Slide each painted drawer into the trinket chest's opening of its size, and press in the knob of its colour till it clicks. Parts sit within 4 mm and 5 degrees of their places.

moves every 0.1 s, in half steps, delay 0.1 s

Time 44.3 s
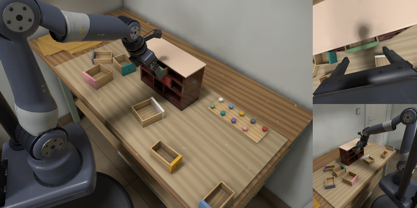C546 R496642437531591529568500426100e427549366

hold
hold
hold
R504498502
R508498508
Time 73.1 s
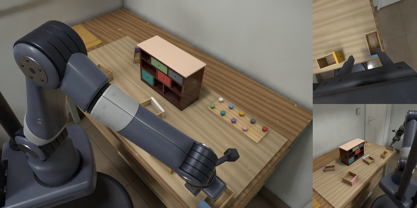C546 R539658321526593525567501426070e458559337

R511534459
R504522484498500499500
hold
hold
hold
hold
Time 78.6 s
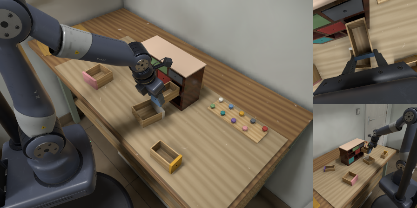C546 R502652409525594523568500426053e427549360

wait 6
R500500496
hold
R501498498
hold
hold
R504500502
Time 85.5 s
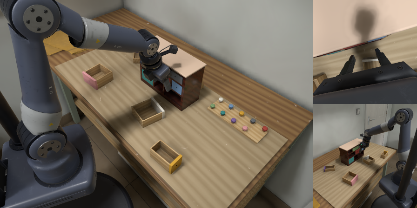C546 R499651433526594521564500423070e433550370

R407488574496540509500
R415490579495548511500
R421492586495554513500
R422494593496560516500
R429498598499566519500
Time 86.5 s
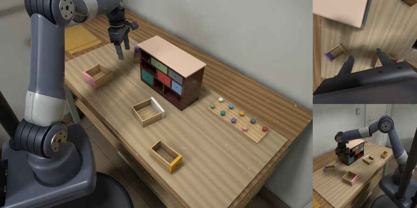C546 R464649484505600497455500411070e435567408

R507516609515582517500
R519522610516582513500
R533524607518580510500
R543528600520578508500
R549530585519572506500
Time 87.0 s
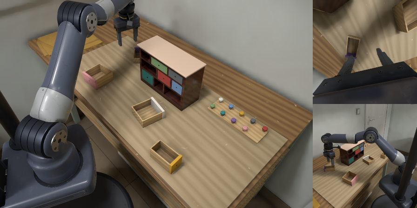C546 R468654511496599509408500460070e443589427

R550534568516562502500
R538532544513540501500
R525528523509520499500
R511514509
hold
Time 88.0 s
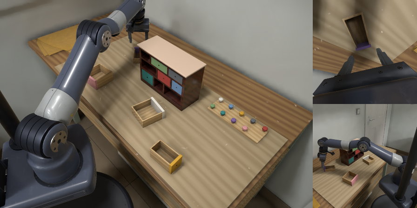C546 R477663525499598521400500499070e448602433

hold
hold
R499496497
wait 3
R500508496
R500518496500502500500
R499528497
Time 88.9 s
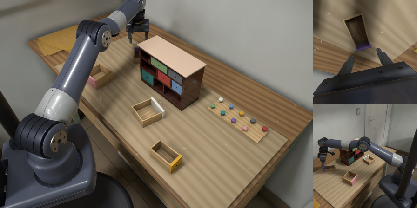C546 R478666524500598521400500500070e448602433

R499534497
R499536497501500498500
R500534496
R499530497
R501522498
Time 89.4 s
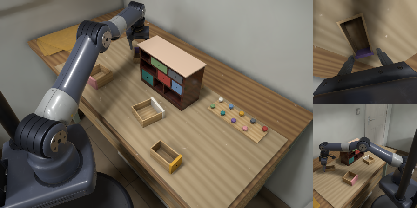C546 R478675524500598521400500500070e448604434

R501510498
hold
hold
R499498497500500500460
R499498497500500500460
R498498499500500500460
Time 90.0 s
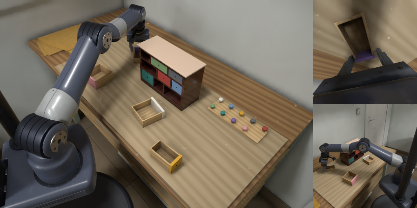C546 R478676524500598521400500500057e448604434

R500498500500500500460
R499498497500500500460
R499498497500500500490
R497496497500500500490
R490484487500492500490
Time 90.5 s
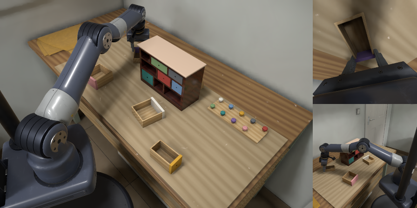C546 R478676524500598520400500500053e448604434

R478468476500480500500
R458456455500462500500
R439452433500448500500
R431450415500438500500
R433452401500434500500
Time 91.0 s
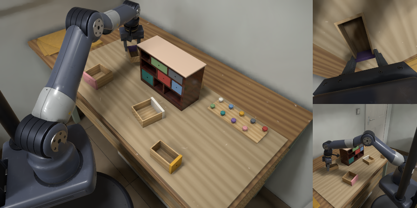C546 R464665508492598519410501456053e442583423

R438454394499430502500
R443454392497428501500
R456458391497426501500
R465460390497424501500
R479460389497422501500
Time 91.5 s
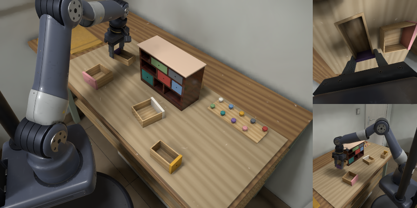C546 R452655482482598511452501412053e436563403

R491462390497422501500
R504464391500420500500
R518466395500420500500
R534468402498420499500
R548472410496420498500
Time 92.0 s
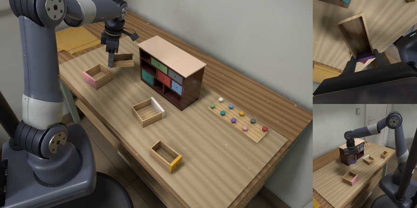C546 R455645454480598496525502403053e433554386

R559476427496428498500
R562482445498438499500
R554488470498458499500
R541492491498478499500
R524496499
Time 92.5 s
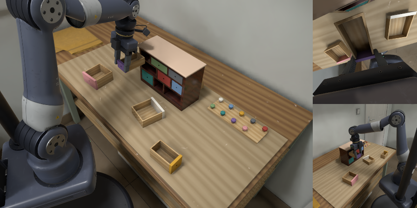C546 R468641442485598486567500426053e435554383

R509498499500498500500
hold
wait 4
R504498500
R508498501503502499500
R512498507
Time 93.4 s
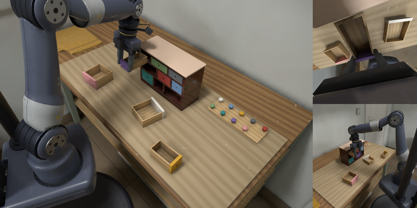C546 R470641442485598486568500426053e436554384

R516498513
R529498525
R539498531
R541500532
R538500529
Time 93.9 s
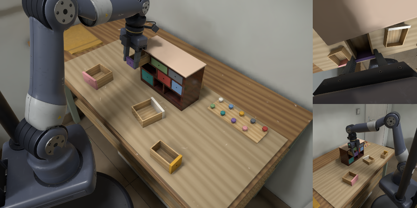C546 R477641449485598487567501426053e442558390

R532498526
R524496521
R512498512
hold
hold
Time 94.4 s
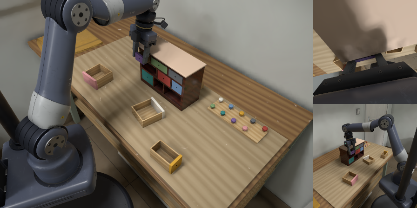C546 R484641455485598487567501426053e446562395

hold
R499498497500500500514
R501498498500500500511
hold
hold
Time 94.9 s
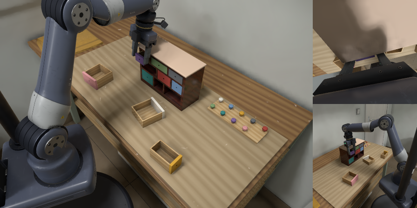C546 R484641455485598487567500426064e446562395

R497498497505500493500
R494498493513500484500
R492498492523500475500
R491500490531500467500
R491500490533498462500
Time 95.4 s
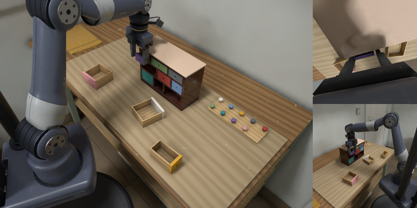C546 R483641454502600503567500426064e437555385

R489498489533498462500
R491498490532500466500
R492498492528500470500
R496498494519500480500
R497498497508500490500
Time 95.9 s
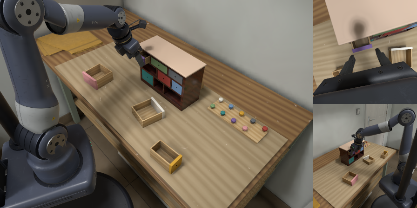C546 R481641452530591528568500426064e426549370

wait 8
R501500498
hold
R501500498
hold
hold
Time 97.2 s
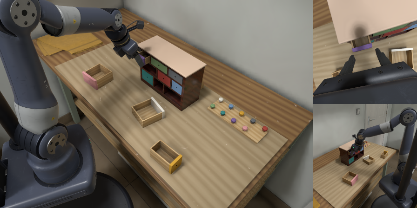C546 R481642452531591528568500426064e426549369

R501500498500500500472
hold
hold
hold
hold
hold
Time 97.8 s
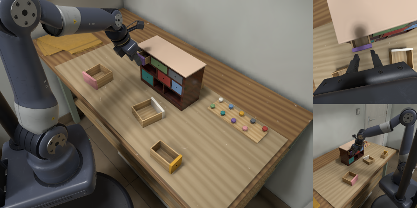C546 R481642452531591528568500426036e426549369

R505498504
R517498516502500501500
R524500521
R521500517
R516500513
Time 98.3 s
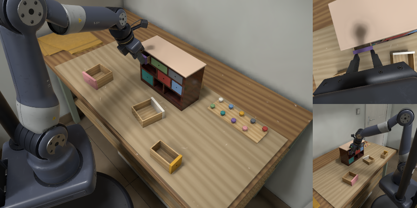C546 R485642456531591529568500426036e428550373

R512500512
R511498509
R510498506
R507498505
hold
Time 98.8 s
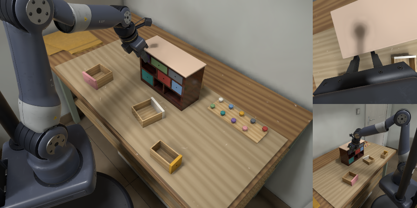C546 R487642458531591529568500426036e430551376

hold
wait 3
R488500486
R474500474
R462498462
R456498456
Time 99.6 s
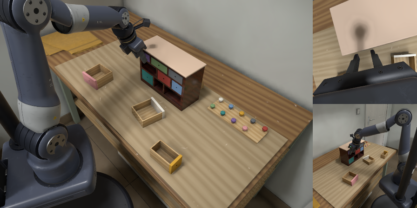C546 R483642454531591529568500426036e427550372

R462498462
R476498475
R488500486
hold
hold
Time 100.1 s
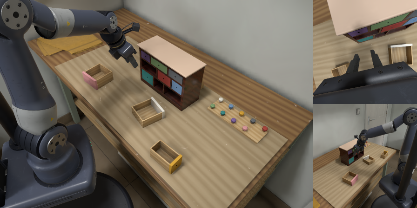C546 R477642448531591529568500426036e423549365

hold
B500497502
B502486508
B504472516
B506459524
B508450530
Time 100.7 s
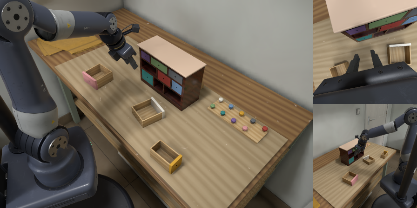C546 R478642442530591530571500429036e428549357

B509444533
B510442534
B509444533
B508451529
B506462523
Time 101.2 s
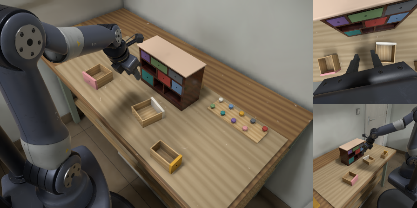C546 R482642426526591533578500438036e443549334

B504474516
hold
hold
hold
hold
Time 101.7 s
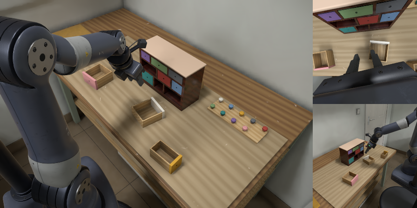C546 R483642421525591534581500441036e446549330

R501498498
hold
hold
R504504491495506504540
R513514484488514511540
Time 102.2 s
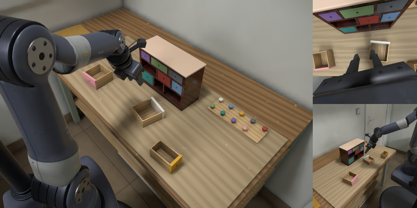C546 R483643420524592531579500438045e447549330

R541544482476528522540
R569572483466538533540
R580576491468538534540
R575564495476532529540
R553550497485522519533
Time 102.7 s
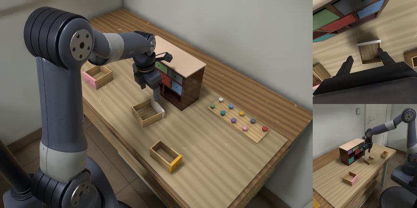C546 R499658418504600503558500419086e462556352

R529536496493512510500
R509518497
hold
R499498497
hold
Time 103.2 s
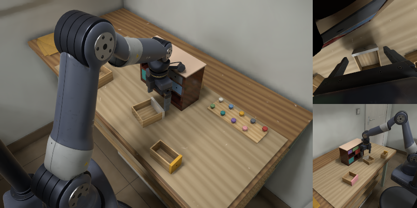C546 R503663417500600500554500416110e466559356

hold
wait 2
R500510500
R499522502
R499532502
R498534499
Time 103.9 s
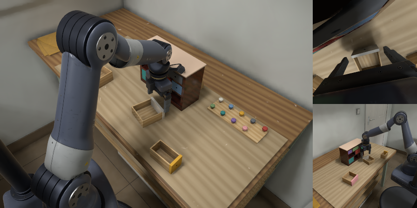C546 R503667418500600500554500416110e467561358

R499532497
R501524498
R501514498
hold
hold
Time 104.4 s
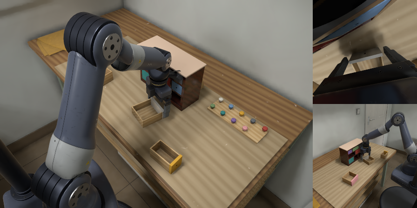C546 R503673418500600500554500416110e469562361

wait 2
R498498499500500500460
R498498499500500500460
R501498498500500500460
R501498498500502500460
R499496497500498500490
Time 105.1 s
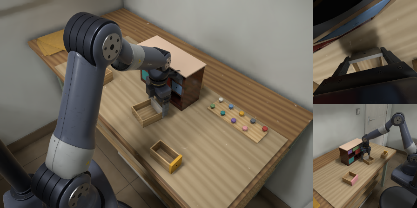C546 R503673418500600500554500416093e469562361

R496486499500486500490
R493472500500470500490
R485466504500444500500
R476466508500420500500
R471470512500410500500
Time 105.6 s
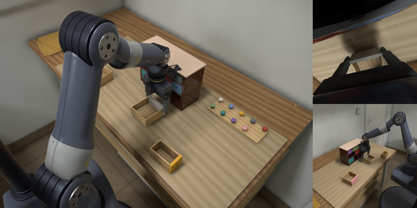C546 R500667419500600500582500443093e466560358

R466474511500408500500
R465476513499408502500
R463476516499404502500
R463480516500406500500
R461480515502406501500
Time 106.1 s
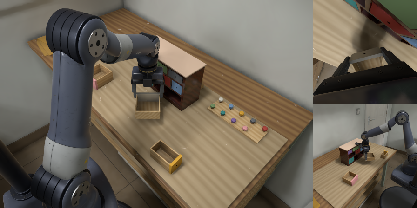C546 R491661423500600500598500520093e460558357

R463480516500406500500
R465480517500406500500
R462480518500406500500
R463482516500408500500
R463484516500406500500
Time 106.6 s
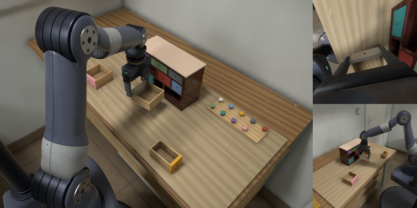C546 R481656428500600500547500588093e456558357

R466486518499406502500
R471484519502406501500
R476486522502408501500
R484486523500416500500
R492490523500426500500
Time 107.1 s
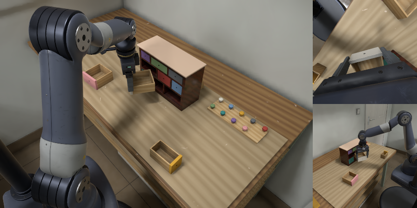C546 R472652435500600499455500589093e454559360

R503492521502448501500
R511494517500472500500
R508496510500488500500
hold
R501498498
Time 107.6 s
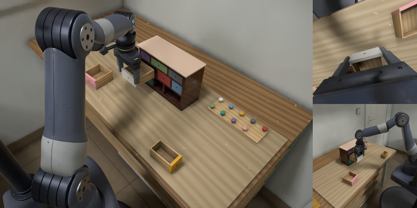C546 R473651439500600500433500574093e454560363

hold
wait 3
R503500499
R508502503501500498500
R512500508
R516498513
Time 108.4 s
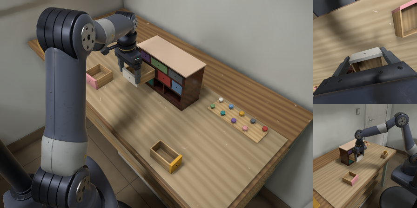C546 R475651440500600500433500574093e455561364

R526498522
R534498528
R535498531
R531498526
R526498522
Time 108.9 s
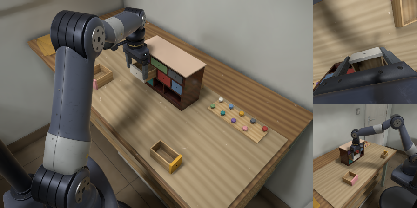C546 R483651447500600500433500574093e459566370

R521498519
R512498511
hold
hold
hold
hold
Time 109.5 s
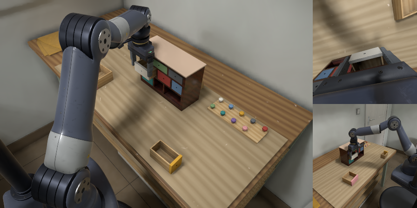C546 R486651450500600500433500574093e461568373

R501498498500500500514
R501498498500500500511
hold
hold
R498498496501500498500
R494502494507498493500
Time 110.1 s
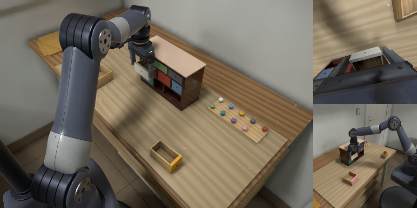C546 R486651450500600500433500574104e461568373

R491504492516498484500
R489504488521500476500
R487504484522500474500
R488504485523500477500
R491504489521500480500
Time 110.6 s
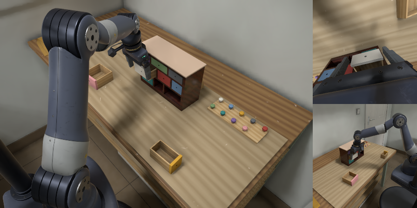C546 R483653448518597516432501574104e454560363

R496502492511500488500
hold
hold
R499498497
hold
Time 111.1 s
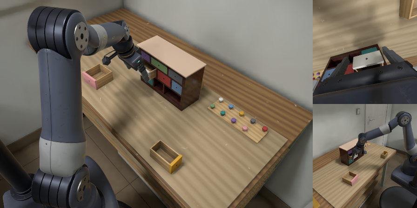C546 R482654447525594522432500574104e452559360

hold
hold
R501498498500500500472
hold
hold
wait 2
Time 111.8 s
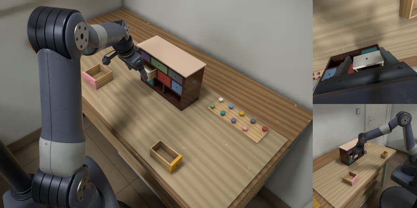C546 R482654447525594522432501574079e452559360

hold
R508498506
R524498518503500499500
R532500524
R529498522
